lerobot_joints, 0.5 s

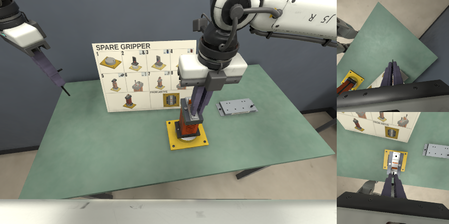R joints 99 31 -88 112 -80 91 -106, 387 -82 1029, 0 4 -100, 13 -99 -4, 9. L joints 116 58 -109 92 -76 93 -1, 480 349 1056, 0 0 -100, 55 83 0, 4. Torso joints 399. Base. Head 0 54. Camera 143 0 1358, 58 0 -81, 0 -100 0
{"right_j1.pos": 99.0, "right_j2.pos": 31.2, "right_j3.pos": -88.0, "right_j4.pos": 112.0, "right_j5.pos": -79.9, "right_j6.pos": 91.2, "right_j7.pos": -105.9, "right_grip.pos": 7, "left_j1.pos": 115.7, "left_j2.pos": 57.6, "left_j3.pos": -109.0, "left_j4.pos": 91.8, "left_j5.pos": -76.3, "left_j6.pos": 92.6, "left_j7.pos": -1.2, "left_grip.pos": 3, "t1.pos": 398.8, "forward.pos": 0.0, "left.pos": 0.0, "turn_left.pos": 0.0, "pan.pos": 0.1, "tilt.pos": 54.4}

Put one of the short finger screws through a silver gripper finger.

{"right_j1.pos": 98.6, "right_j2.pos": 31.2, "right_j3.pos": -88.1, "right_j4.pos": 112.2, "right_j5.pos": -80.4, "right_j6.pos": 91.0, "right_j7.pos": -106.3, "right_grip.pos": 0, "left_j1.pos": 115.7, "left_j2.pos": 57.6, "left_j3.pos": -109.0, "left_j4.pos": 91.8, "left_j5.pos": -76.3, "left_j6.pos": 92.7, "left_j7.pos": -1.2, "left_grip.pos": 0, "t1.pos": 398.8, "forward.pos": 0.0, "left.pos": 0.0, "turn_left.pos": 0.0, "pan.pos": 0.1, "tilt.pos": 54.3}
